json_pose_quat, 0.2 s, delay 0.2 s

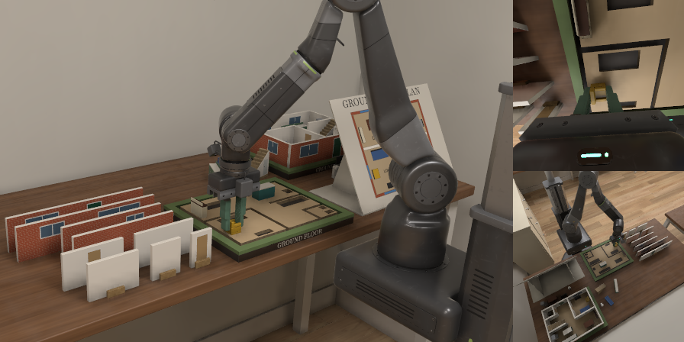R 345 276 847, 0 0 -100, -1 -100 0, 27. Base. Camera -667 1121 1460, 70 -63 -35, -65 -76 6
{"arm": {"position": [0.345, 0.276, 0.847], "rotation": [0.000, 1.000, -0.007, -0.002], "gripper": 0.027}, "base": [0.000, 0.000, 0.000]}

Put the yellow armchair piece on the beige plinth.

{"arm": {"position": [0.345, 0.275, 0.844], "rotation": [0.000, 1.000, -0.008, 0.002], "gripper": 0.041}}
